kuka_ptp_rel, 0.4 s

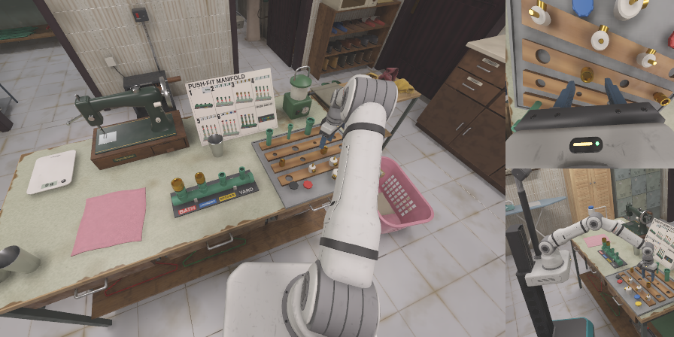R joints 15 60 68 1 53 -62, 716 -173 96, -1 1 -100, -72 69 2, 56. Torso joints 580. Camera 0 150 805, 62 1 -78, 1 -100 0

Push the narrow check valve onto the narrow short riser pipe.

PTP_REL {A1 0.31, A2 1.25, A3 -1.15, A4 -0.14, A5 -0.32, A6 0.46}
